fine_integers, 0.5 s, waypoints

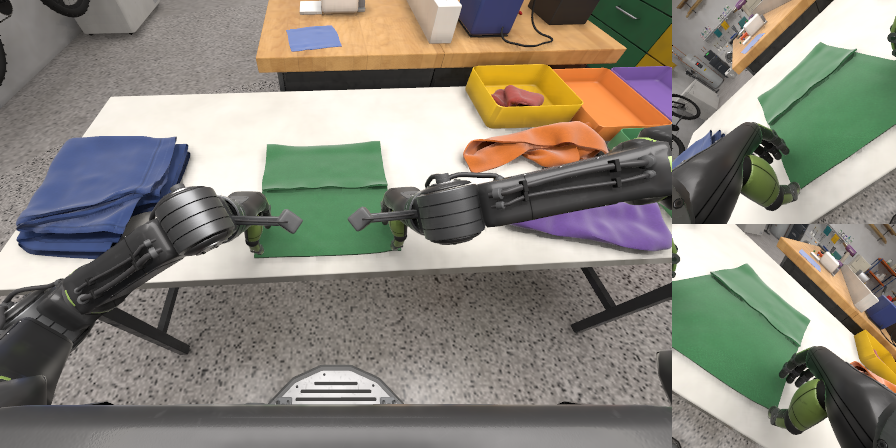R 398 -108 48, -1 0 -100, 100 10 -1, 43, tips 15 18 124, 21 76 125, 4 76 125, -13 76 121, -28 78 109. L 387 142 50, 0 0 -100, -100 1 0, 42, tips 15 -18 124, 21 -75 126, 4 -75 125, -13 -76 122, -27 -78 110. Base. Head 0 55. Camera 94 0 509, 57 0 -82, 0 -100 0
39751,-10803,4849,-21094,-23212,34,4262,1486,1813,12426,2103,7584,12529,427,7565,12528,-1267,7645,12132,-2783,7797,10926,38739,14207,5043,-22089,22333,-53,4179,1502,-1832,12415,2118,-7498,12562,392,-7523,12507,-1269,-7600,12185,-2726,-7788,10967,0,0,0,-7,9598

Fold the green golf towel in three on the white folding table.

39160,-10349,1834,-21128,-23250,-54,4303,1475,1832,12425,2100,7602,12531,426,7557,12531,-1262,7640,12140,-2776,7781,10927,37924,14036,1796,-22110,22320,9,4186,1493,-1845,12415,2121,-7487,12563,395,-7601,12506,-1272,-7583,12184,-2720,-7771,10968,15,0,1,-8,9592
